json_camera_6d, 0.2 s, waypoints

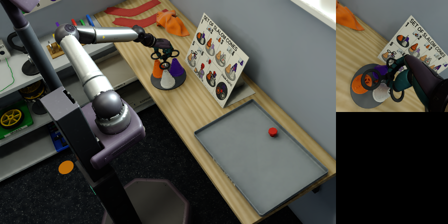R -18 -294 1929, 16 63 76, 88 -44 18, 21, tips 15 27 124, 24 62 125, 6 63 125, -10 43 56, -22 42 51. Base. Camera 1434, -16 -63 -76
{"arm": {"position": [-0.018, -0.294, 1.929], "rotation": [-0.449, -0.637, 0.627, 0.879, -0.439, 0.183], "gripper": 0.021, "thumb": [0.015, 0.027, 0.124], "index": [0.024, 0.062, 0.125], "middle": [0.006, 0.063, 0.125], "ring": [-0.010, 0.043, 0.056], "little": [-0.022, 0.042, 0.051]}, "base": [0.000, 0.000, 0.000]}

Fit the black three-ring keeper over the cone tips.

{"arm": {"position": [-0.019, -0.296, 1.932], "rotation": [-0.449, -0.637, 0.626, 0.879, -0.440, 0.183], "gripper": 0.006, "thumb": [0.015, 0.040, 0.121], "index": [0.023, 0.057, 0.124], "middle": [0.006, 0.056, 0.122], "ring": [-0.010, 0.043, 0.056], "little": [-0.022, 0.042, 0.051]}, "base": [0.000, 0.000, 0.000]}
